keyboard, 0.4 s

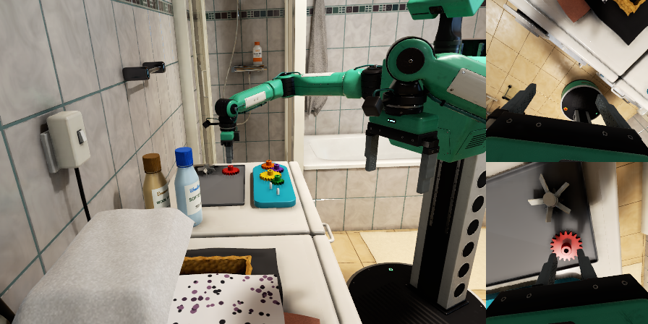R -74 469 1314, 0 100 0, 10 0 99, 37. L 275 257 593, 0 100 0, -43 0 90, 110. Camera 533, -2 35 94, 100 4 0

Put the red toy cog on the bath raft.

R> d1 s1
